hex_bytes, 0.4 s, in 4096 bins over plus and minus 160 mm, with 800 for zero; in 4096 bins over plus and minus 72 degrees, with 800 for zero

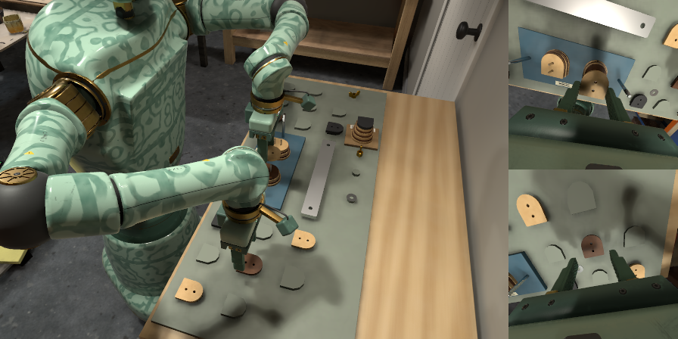R -20 617 408, 0 100 0, -30 0 -95, 59. L 25 573 651, 0 100 1, -29 1 -96, 47. Base. Camera 686, 0 70 71, 100 0 0

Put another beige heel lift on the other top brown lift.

80080080080080080076F7FC8218DC800800800A91800800800
